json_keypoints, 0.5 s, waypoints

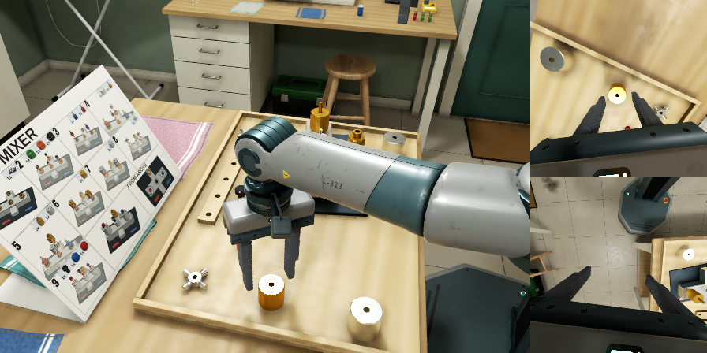R 476 -213 264, 0 0 -100, 0 100 0, 128. L 506 607 75, 0 -1 -100, 72 70 -1, 62. Base. Camera 300 1063 687, 33 -71 -63, -91 -42 0
{"right": {"points": [476.3, -213.3, 384.3, 476.0, -287.4, 264.4, 476.0, -139.4, 264.2]}, "left": {"points": [506.7, 607.7, 195.1, 535.7, 635.3, 74.9, 477.0, 578.5, 75.4]}, "base": [0.0, 0.0, 0.000]}

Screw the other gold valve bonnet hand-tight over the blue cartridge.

{"right": {"points": [476.0, -214.0, 384.2, 475.9, -288.0, 264.2, 475.9, -140.0, 264.2]}, "left": {"points": [500.3, 610.0, 151.7, 529.3, 638.0, 31.5, 470.9, 581.0, 31.9]}, "base": [0.0, -0.1, 0.000]}
